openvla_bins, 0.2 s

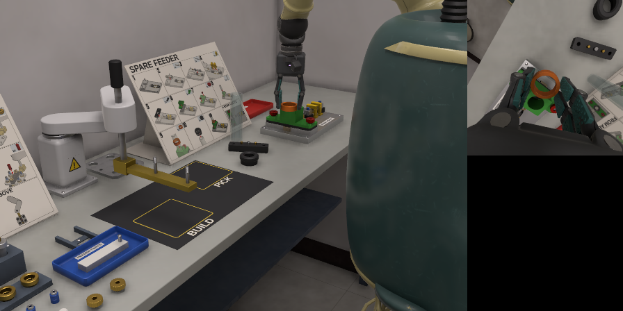R 169 -163 1611, 0 92 39, -98 -7 17, 49. Base. Camera 1449, 0 -92 -38

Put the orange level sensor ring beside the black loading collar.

121 152 100 128 128 128 89 128 128 128
